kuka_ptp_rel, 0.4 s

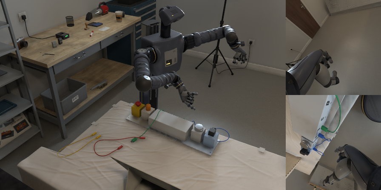R joints 91 40 -115 144 -162 84 105, 461 -108 157, 98 19 -2, -3 2 -100, 72, tips 15 -12 123, 15 105 124, 6 43 74, -10 40 66, -21 39 60. L joints 112 71 -92 124 76 -112 120, 445 358 267, 9 -16 -98, -32 -94 12, 16, tips 17 -25 107, 17 -69 108, 6 -43 74, -10 -40 66, -21 -39 59. Torso joints 595. Base. Camera 1279 -1197 1081, -65 52 -55, 63 78 0

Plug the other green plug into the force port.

R: PTP_REL {A1 5.28, A2 4.80, A3 2.72, A4 -1.62, A5 13.51, A6 -6.69, A7 -6.88}
R: GRIP(45.3)
R: SET_thumb({thumb_x 0.0, thumb_y 18.0, thumb_z -1.5})
R: SET_index({index_x -0.6, index_y -18.8, index_z -4.9})
L: GRIP(16.1)
